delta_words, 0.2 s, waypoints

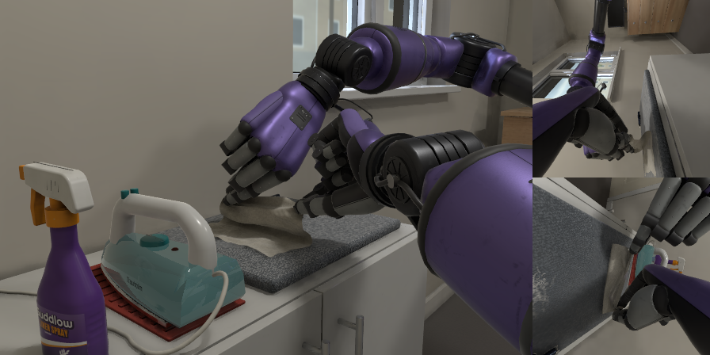R -66 219 926, -69 63 37, -20 32 -93, 0, tips 26 71 218, 30 92 221, 11 78 110, -18 75 98, -39 73 89. L 72 205 796, -64 48 60, -47 38 -80, 0, tips 26 -70 216, 30 -92 217, 11 -79 110, -18 -75 98, -39 -73 89. Camera 1112, 0 20 98, 100 1 0

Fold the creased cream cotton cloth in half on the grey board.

R left 4 down 2 near 4 tipaway 1 tipright 1 open 1t503529489i504468487m500500500r499500500l501499501 L left 3 down 4 near 5 tipaway 1 tipright 1t503478492i503519492m500501501r500500499l501500500
